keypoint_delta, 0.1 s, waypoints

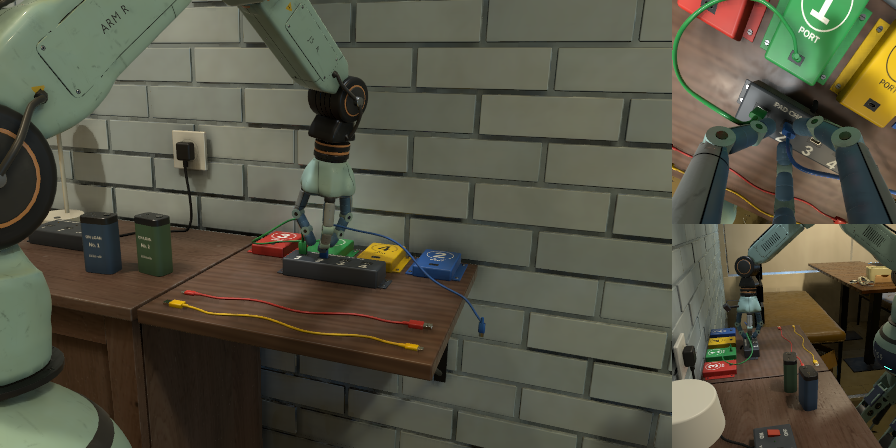R -22 295 977, -10 99 9, 92 13 -37, 22, tips 0 -18 147, 16 10 147, -16 10 146. Base. Camera 1159, 0 26 97, 100 -1 0

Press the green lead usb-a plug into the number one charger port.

R499491499502500502502500502t500499500i500499500m500499501 B499500500
